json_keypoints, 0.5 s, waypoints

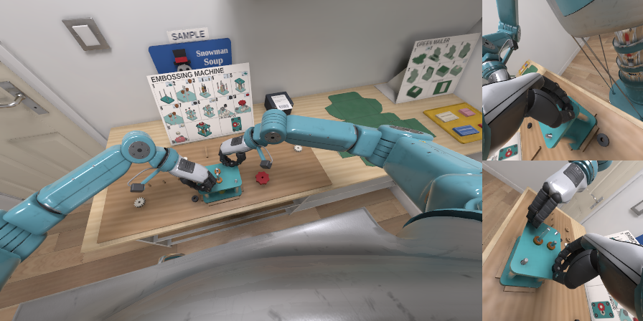R 412 -60 132, 3 4 -100, 44 90 5, 16, tips 13 31 124, 25 63 125, 5 61 125. L 345 55 133, -2 -5 -100, 30 95 -5, 16, tips 18 -31 124, 24 -62 124, 7 -62 125. Base. Camera 112 -17 623, 52 -13 -85, -24 -97 0
{"right": {"points": [408.8, -64.8, 252.2, 404.2, -75.6, 131.5, 420.0, -43.6, 133.3], "thumb": [13.2, 31.2, 123.6], "index": [24.5, 62.7, 125.3], "middle": [4.7, 61.2, 125.0]}, "left": {"points": [346.5, 61.2, 252.7, 350.1, 72.7, 131.9, 339.3, 38.0, 133.8], "thumb": [18.2, -30.7, 123.9], "index": [24.0, -62.2, 124.4], "middle": [6.8, -62.1, 125.2]}, "base": [0.0, 0.0, 0.000]}

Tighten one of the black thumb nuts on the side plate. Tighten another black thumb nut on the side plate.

{"right": {"points": [408.7, -64.7, 253.7, 403.1, -79.3, 132.7, 418.2, -38.3, 135.0], "thumb": [12.7, 27.5, 123.1], "index": [25.5, 66.1, 125.5], "middle": [7.5, 66.7, 126.2]}, "left": {"points": [346.3, 60.9, 254.2, 349.3, 76.2, 133.2, 340.7, 33.5, 135.5], "thumb": [18.0, -27.6, 124.5], "index": [24.2, -66.2, 124.8], "middle": [6.7, -65.8, 125.6]}, "base": [0.0, -0.1, 0.000]}
